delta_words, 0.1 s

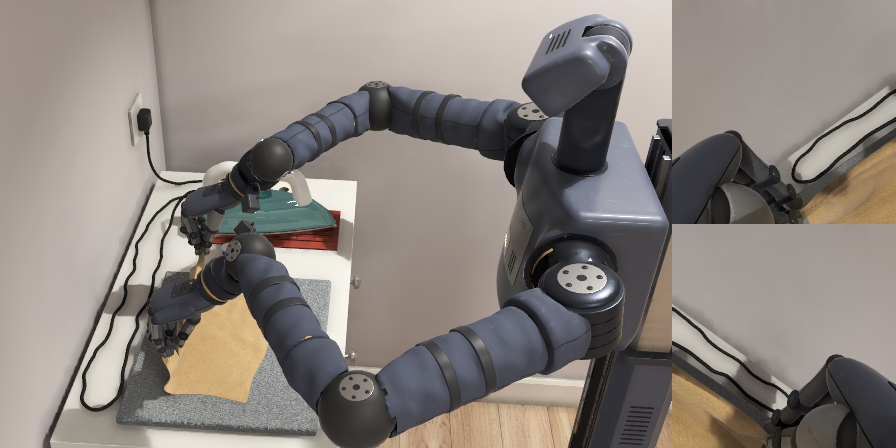R -217 959 1272, -13 99 1, -99 -13 6, 0, tips 14 39 126, 23 48 125, 4 50 126, -12 47 122, -27 49 109. L -230 958 1031, -13 99 1, 99 13 -6, 0, tips 15 -37 125, 22 -49 125, 3 -48 125, -12 -46 122, -28 -49 109. Camera 1889, 1 58 82, 100 -3 0

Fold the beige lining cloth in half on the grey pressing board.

R right 40 down 13 near 1 tipright 3t503520494i498493497m501495498l500501500 L right 36 down 14 near 3 tipnear 1 tipright 4 open 1t501485495i499507497m501503499
